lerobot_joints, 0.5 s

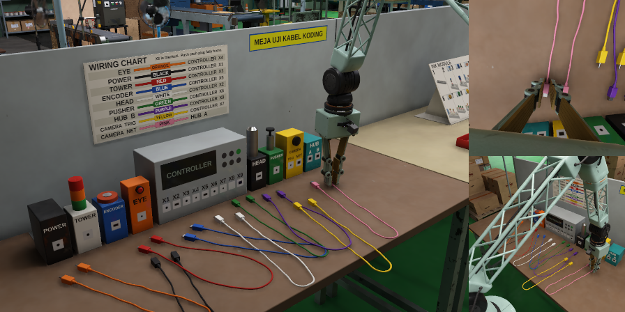R joints 99 49 113 -2 15 8, -89 -715 880, -1 -5 -100, 96 -27 0, 15. Torso joints 230. Base. Camera 1041 232 1540, -56 -74 -37, -79 61 -2
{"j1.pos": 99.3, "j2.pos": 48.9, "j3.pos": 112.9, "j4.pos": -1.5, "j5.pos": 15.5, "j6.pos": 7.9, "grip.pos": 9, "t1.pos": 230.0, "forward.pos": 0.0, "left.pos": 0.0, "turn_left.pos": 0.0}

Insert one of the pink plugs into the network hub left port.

{"j1.pos": 99.5, "j2.pos": 47.2, "j3.pos": 111.9, "j4.pos": -0.7, "j5.pos": 18.2, "j6.pos": 3.4, "grip.pos": 0, "t1.pos": 230.1, "forward.pos": -0.2, "left.pos": 0.0, "turn_left.pos": 0.0}
